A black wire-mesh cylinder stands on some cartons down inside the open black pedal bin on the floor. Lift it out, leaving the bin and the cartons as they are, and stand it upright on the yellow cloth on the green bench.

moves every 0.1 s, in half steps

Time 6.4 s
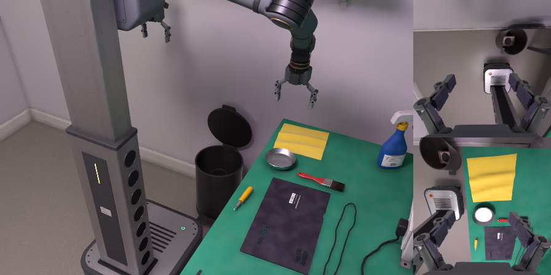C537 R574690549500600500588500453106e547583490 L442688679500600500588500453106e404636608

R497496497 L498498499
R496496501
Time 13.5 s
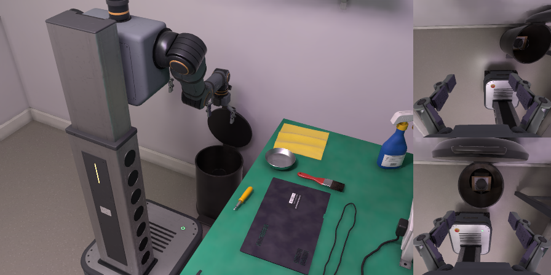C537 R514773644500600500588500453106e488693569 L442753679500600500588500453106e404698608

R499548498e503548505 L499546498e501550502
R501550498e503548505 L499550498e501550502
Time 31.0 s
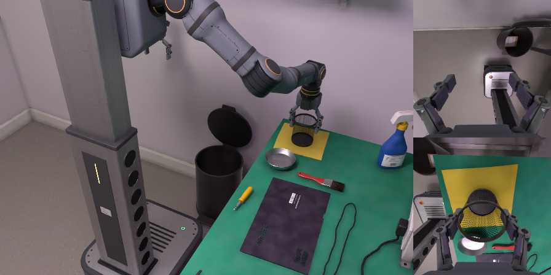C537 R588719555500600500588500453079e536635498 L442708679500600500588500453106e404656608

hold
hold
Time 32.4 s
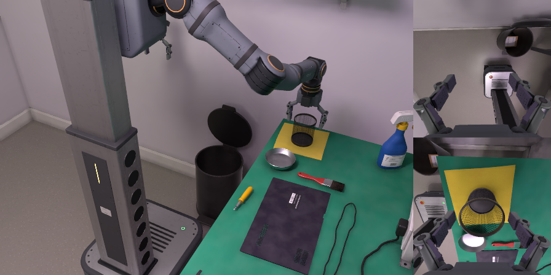C537 R588714555500600500588500453105e538631496 L442708679500600500588500453106e404656608

R499408498
R497410497
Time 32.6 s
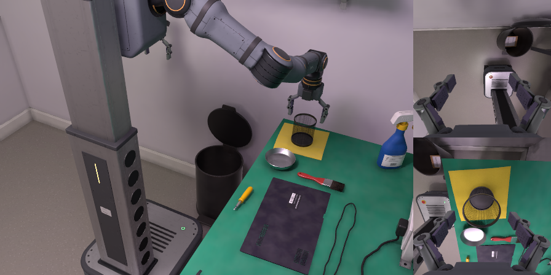C537 R588707555501600500588499453105e542623493 L442708679500600500588500453106e404656608

R496422499
R494446500
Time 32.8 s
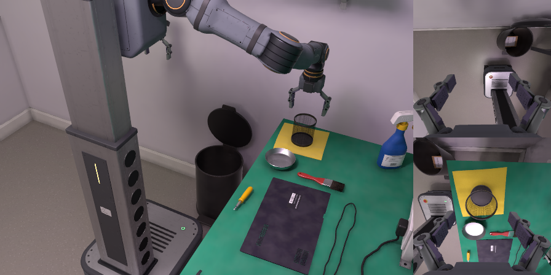C537 R588700555501600500588499453105e546611492 L442708679500600500588500453106e404656608

R496468499
hold
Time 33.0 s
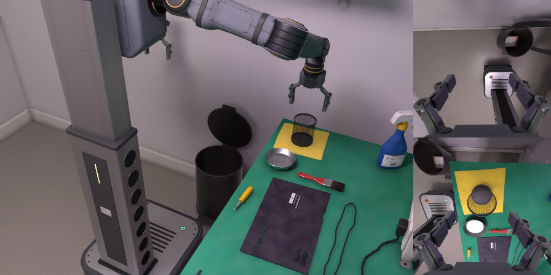C537 R588697555501600500588499453105e549604493 L442708679500600500588500453106e404656608

hold
R497496497
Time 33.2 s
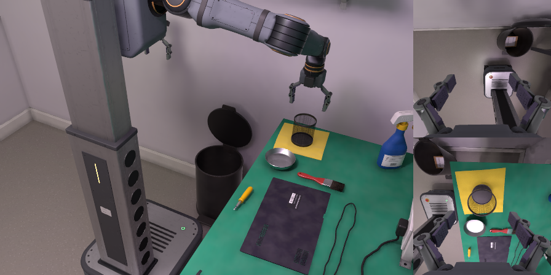C537 R588697555500600500588500453105e549603493 L442708679500600500588500453106e404656608

hold
hold
